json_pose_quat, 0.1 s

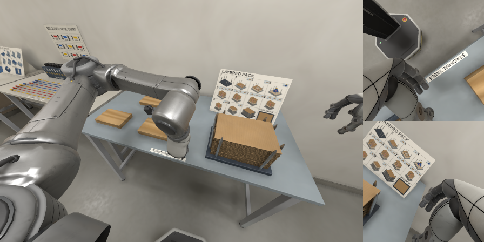R 581 -434 263, 8 1 -100, 99 -8 8, 56, tips 13 15 134, 26 87 135, 7 87 135, -11 43 71. L 439 97 182, 82 -5 -57, 57 -4 82, 37, tips 14 -24 134, 25 -78 136, 7 -77 135, -11 -44 71. Base. Head 14 41. Camera 136 19 554, 73 19 -66, 25 -97 0
{"right": {"position": [0.581, -0.434, 0.263], "rotation": [0.023, 0.735, 0.677, 0.034], "gripper": 0.056, "thumb": [0.013, 0.015, 0.134], "index": [0.026, 0.087, 0.135], "middle": [0.007, 0.087, 0.135], "ring": [-0.011, 0.043, 0.071]}, "left": {"position": [0.439, 0.097, 0.182], "rotation": [0.336, 0.649, 0.604, 0.317], "gripper": 0.037, "thumb": [0.014, -0.024, 0.134], "index": [0.025, -0.078, 0.136], "middle": [0.007, -0.077, 0.135], "ring": [-0.011, -0.044, 0.071]}, "base": [0.000, 0.000, 0.000], "head": [0.250, 0.721]}

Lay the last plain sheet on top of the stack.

{"done": true}
